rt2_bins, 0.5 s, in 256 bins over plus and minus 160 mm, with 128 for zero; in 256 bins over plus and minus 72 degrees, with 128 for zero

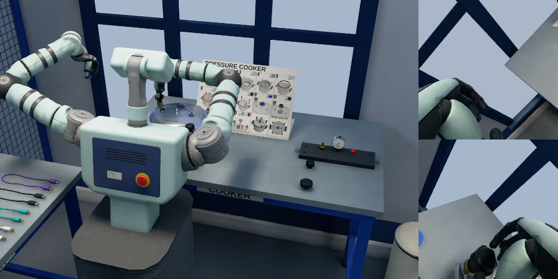R 507 107 1037, -3 7 -100, 99 16 -2, 25, tips 13 14 91, 14 65 91, 5 37 57. L 464 377 1116, 0 0 -100, -100 0 0, 18, tips 14 -18 91, 14 -60 92, 5 -37 63. Base. Camera -1154 -606 1924, 82 25 -52, 28 -96 -1

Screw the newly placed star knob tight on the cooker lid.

0 128 128 126 122 125 129 177 128 128 128 128 128 128 128 127 131 128 128 128 128 128 128 200 128 128 128 128 128 128 128 128 128 128 128 128
